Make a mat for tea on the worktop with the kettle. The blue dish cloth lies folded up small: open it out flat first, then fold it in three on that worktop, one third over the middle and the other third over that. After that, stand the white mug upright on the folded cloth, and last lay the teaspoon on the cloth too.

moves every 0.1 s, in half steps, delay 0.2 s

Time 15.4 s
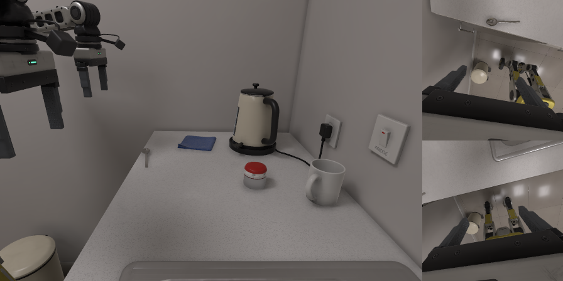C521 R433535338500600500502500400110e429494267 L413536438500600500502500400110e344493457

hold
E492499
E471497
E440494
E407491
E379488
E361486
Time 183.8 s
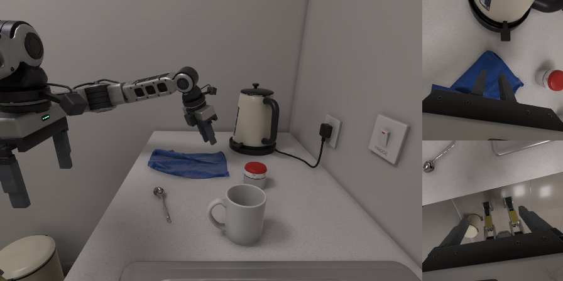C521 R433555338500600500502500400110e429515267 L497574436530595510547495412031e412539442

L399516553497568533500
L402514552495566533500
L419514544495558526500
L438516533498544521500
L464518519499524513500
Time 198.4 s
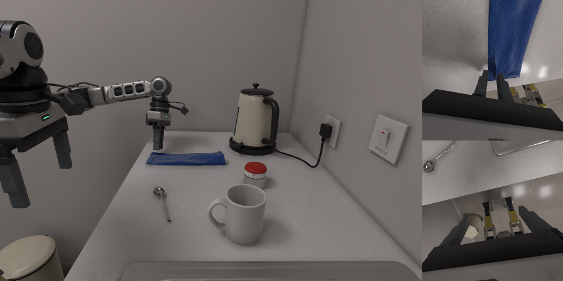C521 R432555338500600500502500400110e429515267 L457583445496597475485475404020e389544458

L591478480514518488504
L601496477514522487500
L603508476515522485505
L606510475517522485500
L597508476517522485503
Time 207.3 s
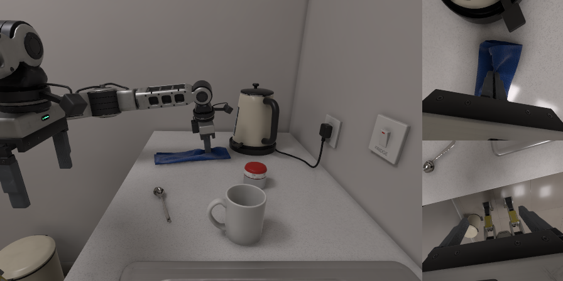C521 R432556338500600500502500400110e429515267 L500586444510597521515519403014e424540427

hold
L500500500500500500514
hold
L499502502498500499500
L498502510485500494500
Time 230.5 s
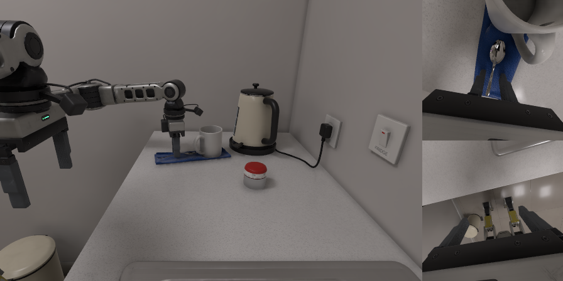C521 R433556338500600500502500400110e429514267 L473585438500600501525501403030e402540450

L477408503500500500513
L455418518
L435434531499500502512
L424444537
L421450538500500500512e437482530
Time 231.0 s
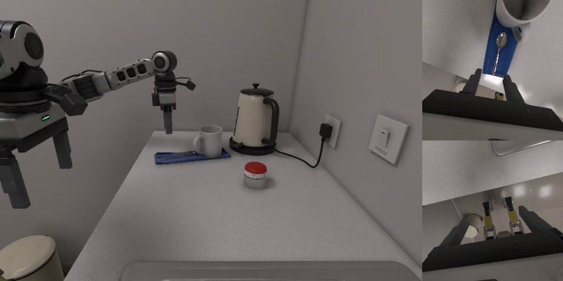C521 R432556338500600500502500400110e429514267 L463563442500600500525500403060e397534454

L427456534e433474526
L436462529e440470518
L443466528499500502508e447468512
L448470526e449470509
L456474523e455474505
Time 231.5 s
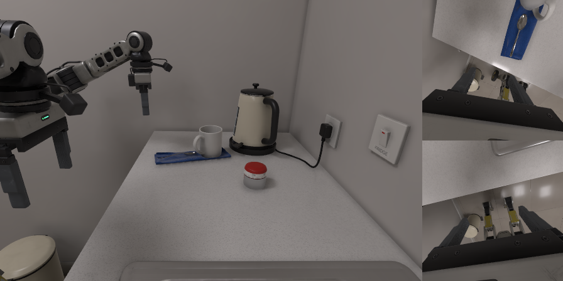C521 R433555338500600500502500400110e429515267 L444551451501600500525500403080e380528460

L475484513e473484502
L492494503
hold
hold
L500500500
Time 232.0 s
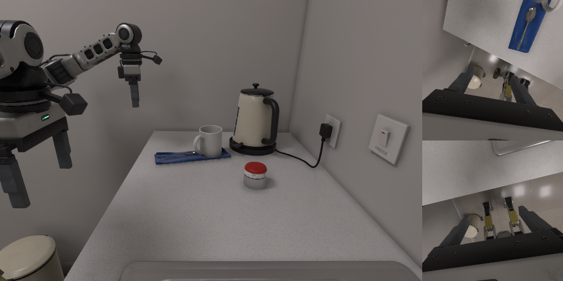C521 R433555338500600500502500400110e429515267 L438547453500600500525500403080e373524461

hold
hold
hold
hold
hold
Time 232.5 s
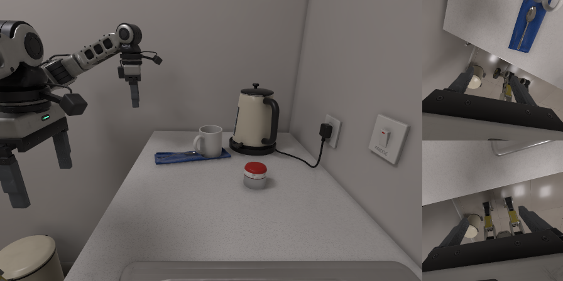C521 R432556338500600500502500400110e429515267 L438547453500600500525500403080e373524461

hold
hold
hold
hold
hold
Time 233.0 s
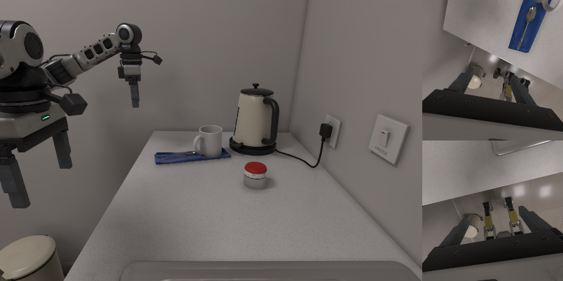C521 R432556338500600500502500400110e429515267 L438547453500600500525500403080e373524461

done
